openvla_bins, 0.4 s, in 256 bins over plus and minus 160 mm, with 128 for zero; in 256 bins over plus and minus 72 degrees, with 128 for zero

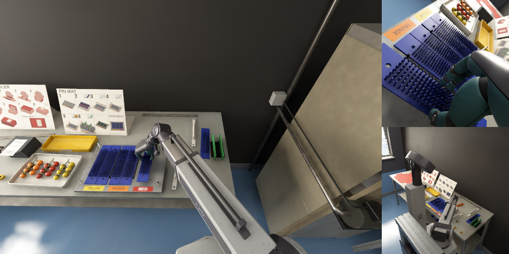R -241 167 876, 2 69 72, -100 0 2, 38, tips 16 18 122, 24 71 123, 6 71 123, -8 28 64, -17 31 56. Base. Head 1 46. Camera 832, 0 -70 -72

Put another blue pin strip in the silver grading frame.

128 132 131 128 128 128 64 128 128 128 128 128 128 128 128 128 128 128 128 128 128 128 128 128 128 128 128
